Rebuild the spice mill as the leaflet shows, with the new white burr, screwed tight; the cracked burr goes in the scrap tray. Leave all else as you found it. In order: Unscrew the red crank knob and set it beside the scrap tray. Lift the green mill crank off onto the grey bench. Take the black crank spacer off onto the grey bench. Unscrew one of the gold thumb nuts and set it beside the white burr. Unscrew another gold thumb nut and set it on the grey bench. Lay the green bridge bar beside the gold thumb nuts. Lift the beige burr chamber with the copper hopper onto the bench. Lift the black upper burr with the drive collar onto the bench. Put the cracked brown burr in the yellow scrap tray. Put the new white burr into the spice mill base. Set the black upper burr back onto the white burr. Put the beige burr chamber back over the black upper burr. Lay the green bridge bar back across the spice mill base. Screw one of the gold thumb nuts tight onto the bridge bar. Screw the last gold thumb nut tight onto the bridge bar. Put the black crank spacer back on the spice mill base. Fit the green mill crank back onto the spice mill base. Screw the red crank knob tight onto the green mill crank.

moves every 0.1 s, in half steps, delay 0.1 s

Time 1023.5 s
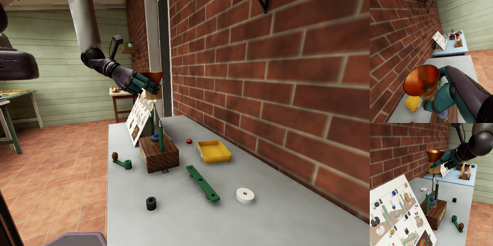C518 R469516405573559534542500409053t515513624i524581625m506581625r490542556l478542551e418403400

R551502378500452500500
R551530376500444500500
R548560381499440502500
R541590395499442502500
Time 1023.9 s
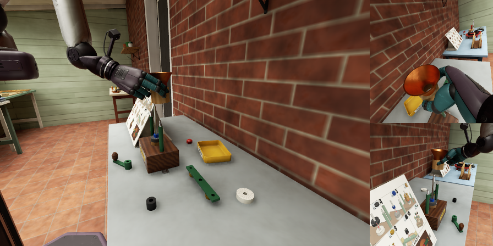C518 R477518387562559553565500424053t515513624i524581625m506581625r490542556l478542551e418403381

R534610410499444502500
R528624425498446499500
R525632434498448499500
R525634439500450500500e535650435
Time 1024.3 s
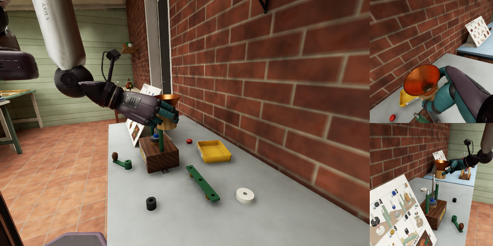C518 R483536373541559569586500449053t515513624i524581625m506581625r490542556l478542551e424419360

R524632443500452500500e529656453
R524630445500452500500
R522628450498456499500
R516620461498466499500
